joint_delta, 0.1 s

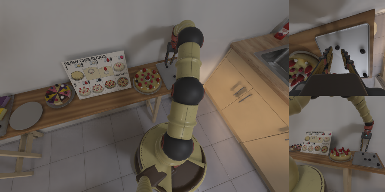R joints 38 46 20 56 5 65 -16, 617 -422 67, -6 15 -99, -42 -90 -11, 32. Torso joints 250. Base. Camera 36 153 865, 43 -24 -87, -49 -87 0

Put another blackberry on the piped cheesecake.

R498517504493501485500500 B500500500
